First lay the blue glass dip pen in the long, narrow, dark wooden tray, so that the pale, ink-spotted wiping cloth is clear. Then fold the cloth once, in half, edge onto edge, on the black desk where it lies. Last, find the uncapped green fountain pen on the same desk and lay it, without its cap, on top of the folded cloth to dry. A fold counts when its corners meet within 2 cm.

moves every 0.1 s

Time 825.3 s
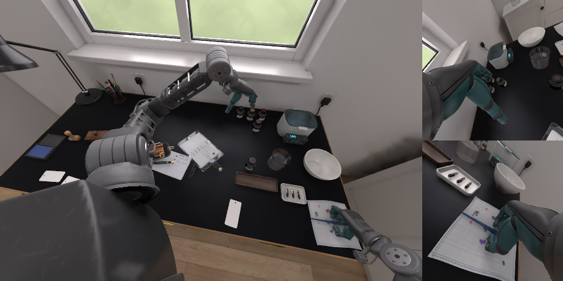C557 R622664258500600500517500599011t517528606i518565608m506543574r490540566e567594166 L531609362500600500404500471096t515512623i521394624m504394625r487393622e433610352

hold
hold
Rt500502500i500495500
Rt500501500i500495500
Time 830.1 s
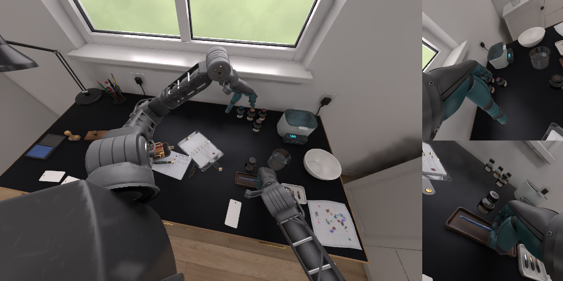C557 R554659298502600505529495596000t518535606i519554608m507545563r490543555e565592185 L531609361500600500404500471096t515512623i521394624m504394625r487393622e433610352

hold
R500501500
hold
hold
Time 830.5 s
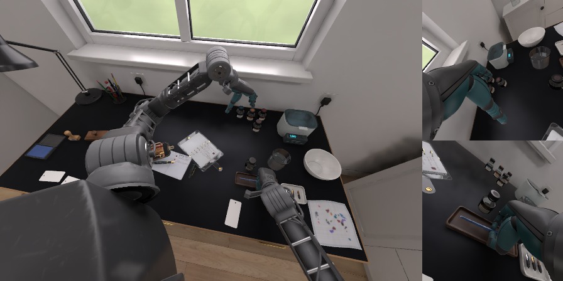C557 R553659298502600505529495596000t518535606i519554608m507545563r490543555e564593185 L531609362500600500404500471096t515512623i521394624m504394625r487393622e433610352

R500501500
R500503500
R500505500
R500499500
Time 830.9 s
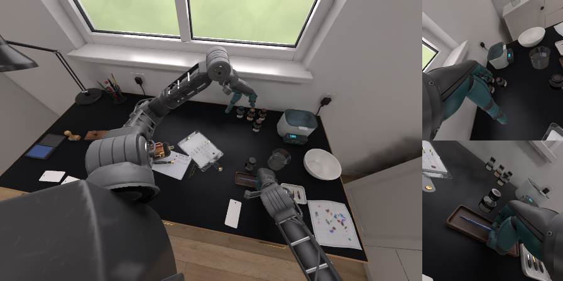C557 R553660298501600505529495596000t518535606i519554608m507545563r490543555e564593185 L531609362500600500404500471096t515512623i521394624m504394625r487393622e433610352

R500496500
hold
hold
hold
